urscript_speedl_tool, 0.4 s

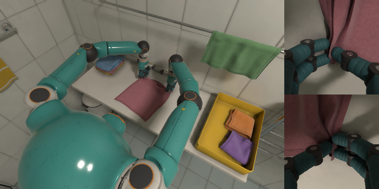R 157 792 644, -2 100 1, 54 0 84, 0, tips 0 -8 142, 12 9 144, -12 9 144. L -7 791 763, 0 100 1, -53 1 -85, 0, tips 0 8 142, 12 -11 145, -12 -8 144. Base. Camera 1667, -2 79 61, 100 2 0

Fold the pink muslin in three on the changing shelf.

speedl(in_tool([0.001, -0.007, -0.001, 0.00, 0.00, 0.00]), a=5) # right
rq_move(255) # right
set_thumb([0.000, 0.006, -0.001]) # right
set_index([0.000, -0.003, 0.001]) # right
set_middle([0.000, -0.003, -0.001]) # right
speedl(in_tool([0.002, 0.007, -0.001, 0.00, 0.00, 0.00]), a=5) # left
rq_move(255) # left
set_thumb([0.000, -0.003, -0.001]) # left
set_index([0.000, 0.003, -0.001]) # left
set_middle([0.000, 0.007, -0.001]) # left
set_base([0.000, 0.000, 0.000])
